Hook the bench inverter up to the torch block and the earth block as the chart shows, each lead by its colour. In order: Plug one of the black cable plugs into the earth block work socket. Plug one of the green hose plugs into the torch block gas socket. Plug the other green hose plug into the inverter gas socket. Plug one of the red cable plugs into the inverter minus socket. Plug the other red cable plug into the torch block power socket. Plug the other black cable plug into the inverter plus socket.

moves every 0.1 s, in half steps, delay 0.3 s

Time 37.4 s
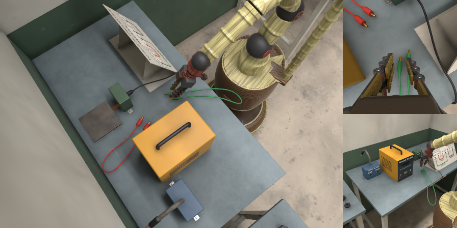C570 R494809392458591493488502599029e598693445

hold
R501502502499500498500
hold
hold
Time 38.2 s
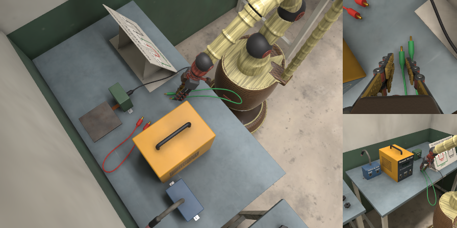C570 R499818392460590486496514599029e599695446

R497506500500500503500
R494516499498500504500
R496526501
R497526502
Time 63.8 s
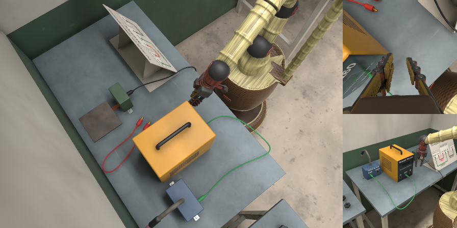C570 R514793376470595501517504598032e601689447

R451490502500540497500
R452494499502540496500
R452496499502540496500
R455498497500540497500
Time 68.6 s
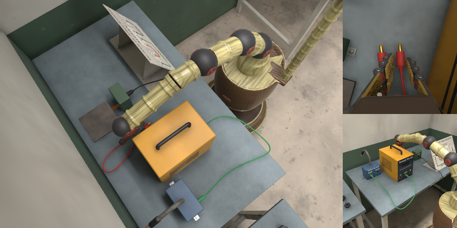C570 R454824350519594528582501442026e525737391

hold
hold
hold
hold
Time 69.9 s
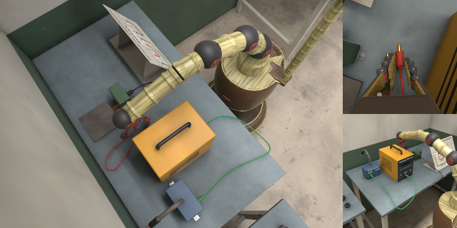C570 R456814357518594528588498452020e528729396

R541458567501458494500
R544462562499458496500
R548466557500458497500
R551468554500460497500
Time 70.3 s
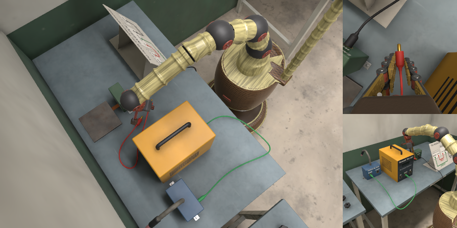C570 R464803374512595530598493481020e542711408

R553472547502460499500
R555476539502458499500
R557480532503458500500
R559482528502458499500
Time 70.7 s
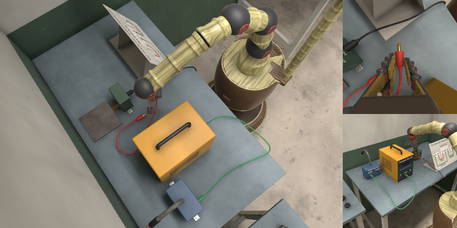C570 R473797384505595532599492510020e555701417

R561484521501460502500
R562486516501460502500
R564490509501460502500
R566492505498458501500
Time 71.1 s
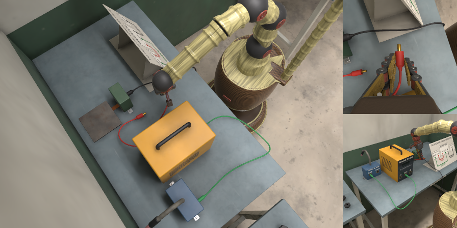C570 R483795389496594533593492535020e566696423

R567494499498458501500
R566496495500460503500
R566498491500460503500
R566500485497460502500
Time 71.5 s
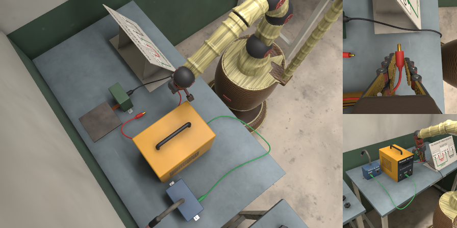C570 R498793390484594530577494563020e584691433

R567502482497458502500
R567504479497458502500
R566508475497460500500
R566508471497460500500
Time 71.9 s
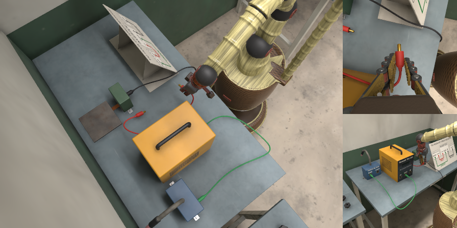C570 R509793388475594524560496580020e593689440

R564510465497458500500
R562512463497458500500
R561516459496458498500
R559518455496458498500
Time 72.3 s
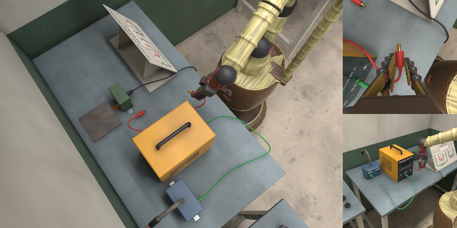C570 R522795382467593515535497594020e601689448

R557520452496460498500
R553520450499460498500
R551524449498458497500
R549526445498458497500
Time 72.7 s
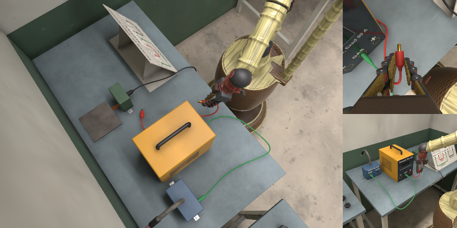C570 R536800371464593502503499600020e604690454

R543526445499458496500
R538528441499458496500
R531530442499460496500
R522530443501462494500
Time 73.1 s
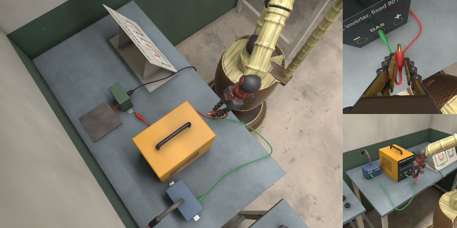C570 R544805361465594493478499598020e603690453

R507526450501466494500
R492522453501472494500
R481514464499482496500
R478508474500490497500
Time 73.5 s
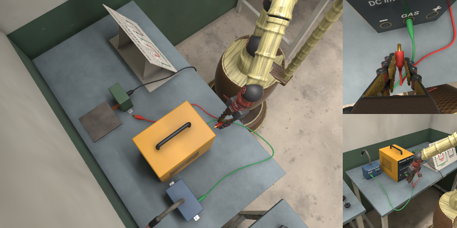C570 R550811349471595486452498588020e600691445

R483500488499496498500
R492498496
hold
hold
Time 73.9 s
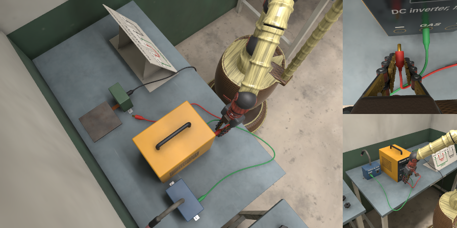C570 R547814342476596484442499581020e596691436

hold
R495496504
R491496502
R488496501
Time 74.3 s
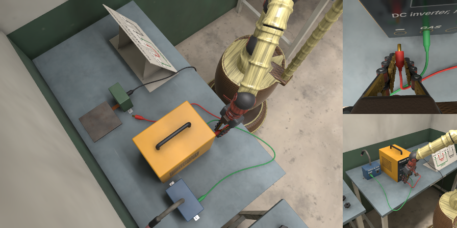C570 R546814342476596483442500582020e596691435

R489498498
R489498498
R490496497
R490496497
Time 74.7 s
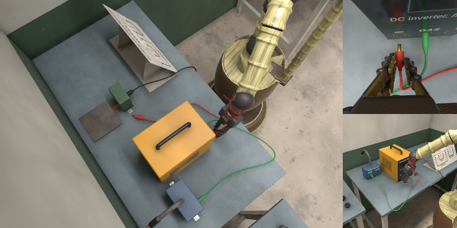C570 R544814341476596483442500582020e595691434

R490496497
R490496497
R491496494
R491496494
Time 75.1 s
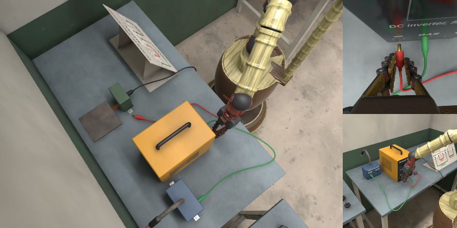C570 R543814341476596483442500582020e594691433

R491496494
R490496497
R490496497
R489496496
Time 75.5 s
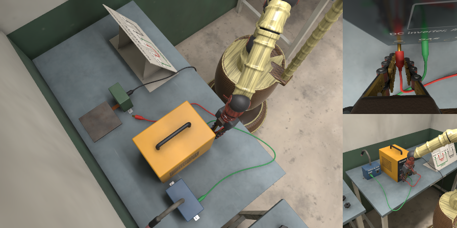C570 R541814339476596484442500582020e593692431

R487498492498500501500
R488500494
R488500494
R488500494
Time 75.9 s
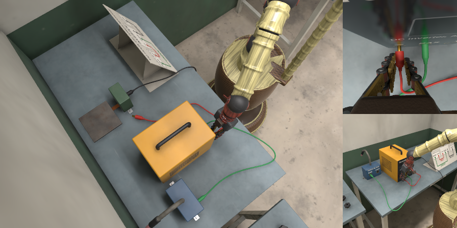C570 R539814338477596483442500581020e593692430

R487500492
R483500490
R482500489498500501500
R480500487
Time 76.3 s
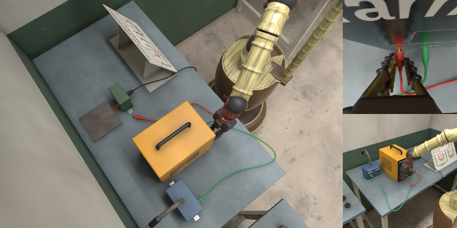C570 R538814337477596483442500581020e592692429

R482498489
R482498489
Re499516496
hold
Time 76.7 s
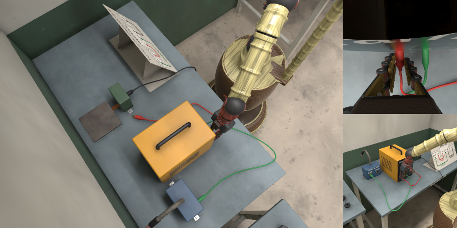C570 R537814336477596484441500581020e591692427

Re500514497
hold
hold
hold
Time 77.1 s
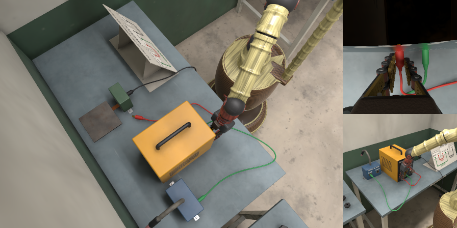C570 R537814336478596484441500581020e591693427

R492498496
R502498503
R504498505
hold
hold
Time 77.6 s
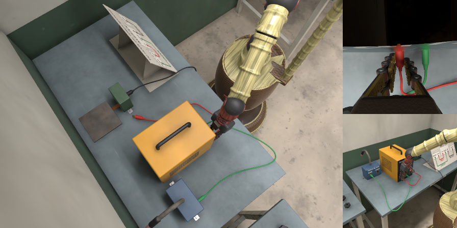C570 R537814336478596484441500581020e591693427

R501496504500500500511
hold
hold
hold
